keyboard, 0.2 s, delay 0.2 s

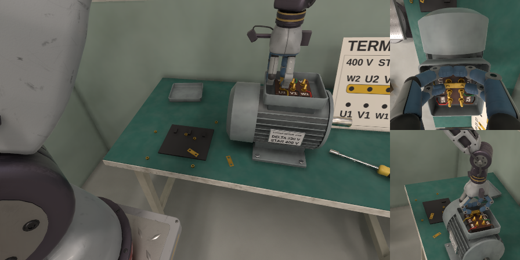R 204 306 510, 0 100 0, 26 0 97, 0, tips 18 -9 130, 18 3 130, -18 25 130, -18 -27 130. Base. Camera 535, -5 68 73, 100 7 0

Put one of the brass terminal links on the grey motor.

> thumb 0 -1 0 index 0 2 1 ring 0 -1 1
